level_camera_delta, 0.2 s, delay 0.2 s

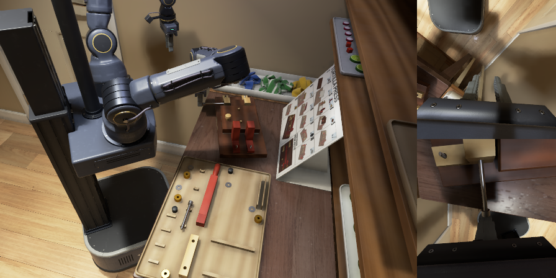R -10 793 1033, 0 100 0, 4 0 -100, 0. L -158 665 1285, 0 100 -1, -39 1 92, 30. Base. Camera 1601, 2 70 71, 100 -3 0

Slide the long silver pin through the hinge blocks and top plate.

R510498500500500500500 L500500500 B500500500
